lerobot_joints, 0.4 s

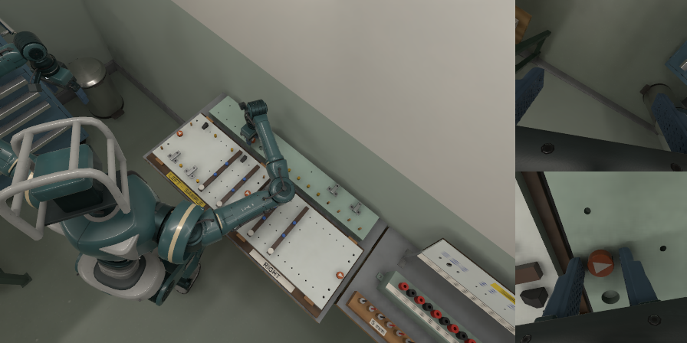R joints 85 46 -78 86 -94 99 -29, 523 -263 15, 1 0 -100, 93 -37 1, 37. L joints -1 121 22 111 126 -96 29, 339 362 195, 0 0 -100, 0 100 0, 110. Torso joints 256. Base. Camera -59 -402 1047, 40 6 -91, 34 -94 9
{"right_j1.pos": 85.1, "right_j2.pos": 45.5, "right_j3.pos": -77.6, "right_j4.pos": 85.8, "right_j5.pos": -94.4, "right_j6.pos": 98.5, "right_j7.pos": -28.9, "right_grip.pos": 33, "left_j1.pos": -0.9, "left_j2.pos": 120.8, "left_j3.pos": 21.8, "left_j4.pos": 110.6, "left_j5.pos": 126.2, "left_j6.pos": -96.0, "left_j7.pos": 28.9, "left_grip.pos": 100, "t1.pos": 255.5, "forward.pos": 0.0, "left.pos": 0.0, "turn_left.pos": 0.0}

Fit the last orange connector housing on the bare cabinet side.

{"right_j1.pos": 85.0, "right_j2.pos": 45.7, "right_j3.pos": -77.6, "right_j4.pos": 85.8, "right_j5.pos": -94.5, "right_j6.pos": 98.5, "right_j7.pos": -29.0, "right_grip.pos": 0, "left_j1.pos": -0.9, "left_j2.pos": 120.8, "left_j3.pos": 21.8, "left_j4.pos": 110.6, "left_j5.pos": 126.2, "left_j6.pos": -96.0, "left_j7.pos": 28.9, "left_grip.pos": 100, "t1.pos": 255.5, "forward.pos": 0.0, "left.pos": 0.1, "turn_left.pos": 0.0}
